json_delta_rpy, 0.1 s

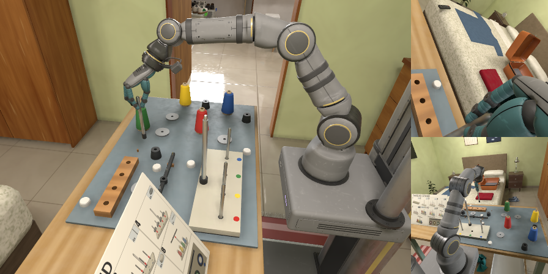R 620 13 274, 1 0 -100, 88 48 1, 1, tips 12 32 104, 18 46 106, 3 44 104. Base. Camera 357 664 662, 9 -80 -59, -99 -13 3

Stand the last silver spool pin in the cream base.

{"arm": {"position": {"x": -24.6, "y": -10.0, "z": -0.5}, "rotation": {"roll": 0.0, "pitch": 0.0, "yaw": 3.9}, "grip": 0.00}}
